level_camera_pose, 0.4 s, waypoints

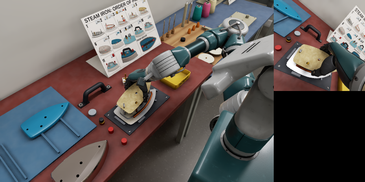R -1 614 569, -4 100 -5, -74 0 67, 74, tips 15 0 125, 21 94 126, 4 84 125, -12 87 122, -28 89 109. Base. Camera 707, 0 72 69, 100 0 0
R500654392496600495426500567074t500500500i500500500m500500500r500500500l500500500 B500500500

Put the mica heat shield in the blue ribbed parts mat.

R500653392492599492426500567059t501513501i499491501m500499499
